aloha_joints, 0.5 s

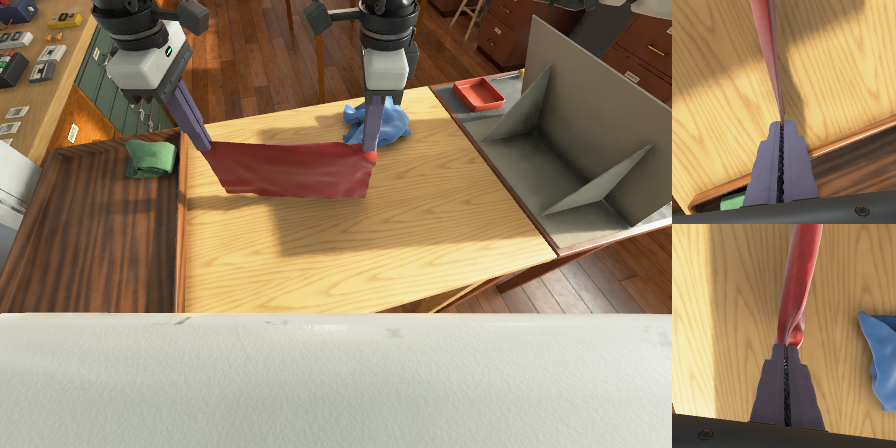R joints 104 18 -99 81 -76 87 -28, 500 -60 180, -1 0 -100, 100 0 -1, 2. L joints 108 44 -106 91 -76 87 -46, 502 246 179, -1 0 -100, -100 0 1, 2. Torso joints 357. Base. Head 0 60. Camera 137 0 509, 50 0 -87, 0 -100 0
[1.892, 0.766, -1.856, 1.580, -1.334, 1.513, -0.798, 0.02, 1.807, 0.308, -1.729, 1.416, -1.331, 1.526, -0.487, 0.01, 0.357, 0.000, 0.000, 0.000, 0.001, 1.046]

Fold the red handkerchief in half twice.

[1.883, 0.720, -1.847, 1.499, -1.334, 1.524, -0.840, 0.00, 1.804, 0.282, -1.728, 1.326, -1.333, 1.547, -0.546, 0.00, 0.357, 0.000, 0.000, 0.000, 0.001, 1.046]
